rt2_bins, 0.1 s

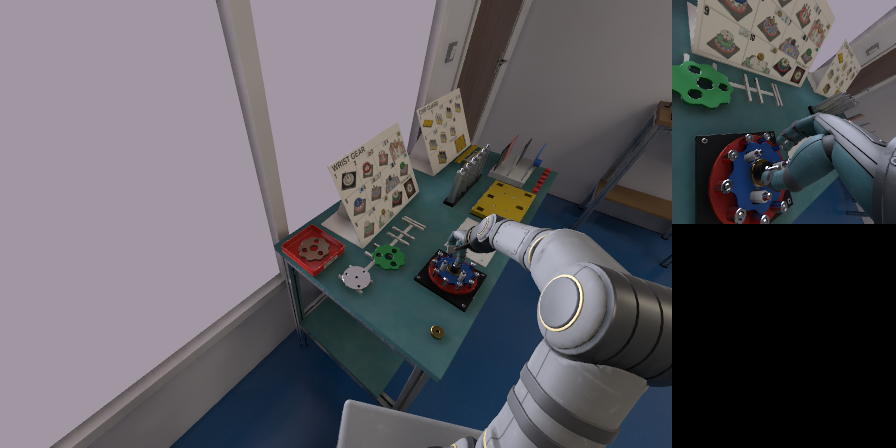R 562 -51 908, -2 -4 -100, 99 13 -3, 40, tips 13 13 104, 20 66 106, 5 65 105. Base. Camera 21 175 1481, 72 15 -68, 20 -98 0

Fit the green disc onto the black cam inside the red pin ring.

0 128 129 128 128 128 128 129 128 128 128 128 128 128 128 128 128 128 128 128
